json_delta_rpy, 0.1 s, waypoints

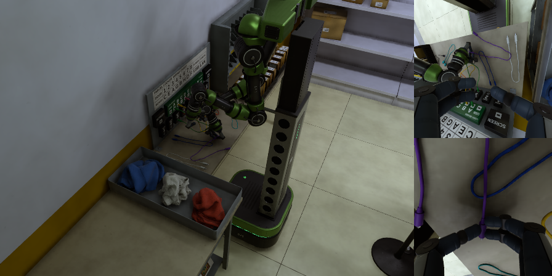R 292 95 20, 0 -17 -98, 98 -20 4, 4, tips 0 -11 127, 12 11 130, -12 9 131. L 301 324 314, 10 -46 -88, 24 87 -43, 22, tips 0 20 129, 12 -19 130, -12 -19 130. Base. Camera -438 1565 1490, 36 -65 -67, -87 -48 1

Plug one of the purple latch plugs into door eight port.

{"right": {"position": {"x": 10.2, "y": 3.0, "z": 34.3}, "rotation": {"roll": 4.8, "pitch": -4.7, "yaw": 1.8}, "grip": 0.00, "thumb": {"thumb_x": 0.0, "thumb_y": 5.3, "thumb_z": -2.6}, "index": {"index_x": 0.0, "index_y": -5.2, "index_z": -2.6}, "middle": {"middle_x": 0.0, "middle_y": -6.6, "middle_z": -3.6}}, "left": {"position": {"x": -0.4, "y": -0.6, "z": 0.1}, "rotation": {"roll": 0.0, "pitch": -0.7, "yaw": 0.2}, "grip": 0.18, "thumb": {"thumb_x": 0.0, "thumb_y": 0.7, "thumb_z": -0.6}, "index": {"index_x": 0.0, "index_y": -0.3, "index_z": 0.0}, "middle": {"middle_x": 0.0, "middle_y": 0.3, "middle_z": 0.1}}, "base": {"forward": 0.0, "left": 0.9, "turn_left": 0.0}}
